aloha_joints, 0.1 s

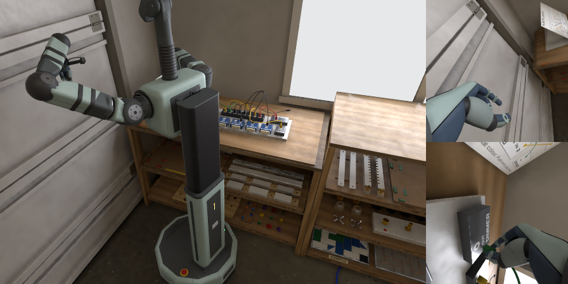R joints 100 21 -11 89 45 -5 20, 325 -560 94, -64 -25 -73, 42 -91 -6, 1, tips 14 30 105, 13 50 106, 6 38 53, -8 36 46. L joints 163 56 56 114 69 -25 -49, 435 245 502, 0 0 -100, -93 36 0, 11, tips 13 -23 105, 13 -56 105, 5 -36 62, -8 -34 55. Torso joints 840. Base. Camera -792 718 996, 53 -61 -58, -77 -64 -3
[2.851, 0.974, 0.982, 1.988, 1.213, -0.442, -0.864, 0.13, 0.013, -0.023, 0.105, 0.013, -0.056, 0.105, 0.005, -0.036, 0.062, -0.008, -0.034, 0.055, 1.746, 0.369, -0.193, 1.547, 0.781, -0.081, 0.353, 0.01, 0.014, 0.030, 0.105, 0.013, 0.050, 0.106, 0.006, 0.038, 0.053, -0.008, 0.036, 0.046, 0.840, 0.000, 0.000, 0.000]

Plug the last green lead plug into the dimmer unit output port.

[2.851, 0.974, 0.982, 1.988, 1.213, -0.442, -0.864, 0.13, 0.014, -0.022, 0.104, 0.013, -0.056, 0.105, 0.005, -0.036, 0.062, -0.008, -0.034, 0.055, 1.737, 0.359, -0.191, 1.534, 0.786, -0.109, 0.336, 0.00, 0.014, 0.041, 0.101, 0.015, 0.038, 0.102, 0.006, 0.038, 0.053, -0.008, 0.036, 0.046, 0.840, 0.000, 0.000, 0.000]
